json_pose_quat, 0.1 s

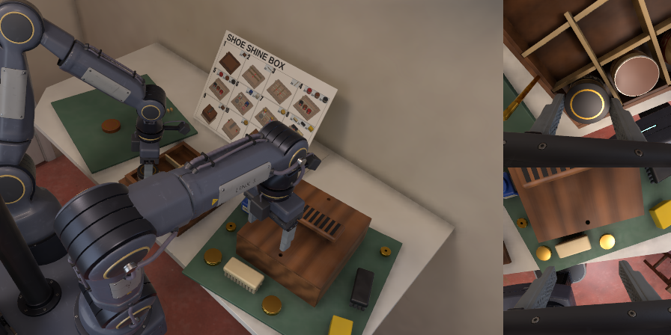R 332 -333 1124, 0 0 -100, -10 -100 0, 80. L 362 106 961, -12 9 -99, -62 -79 0, 58. Base. Camera -108 -627 1825, 55 44 -71, 66 -75 5
{"right": {"position": [0.332, -0.333, 1.124], "rotation": [0.001, -0.999, 0.049, 0.001], "gripper": 0.080}, "left": {"position": [0.362, 0.106, 0.961], "rotation": [0.025, -0.943, 0.325, 0.070], "gripper": 0.058}, "base": [0.000, 0.000, 0.000]}

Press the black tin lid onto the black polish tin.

{"left": {"position": [0.358, 0.108, 0.959], "rotation": [0.017, -0.944, 0.325, 0.052], "gripper": 0.048}}
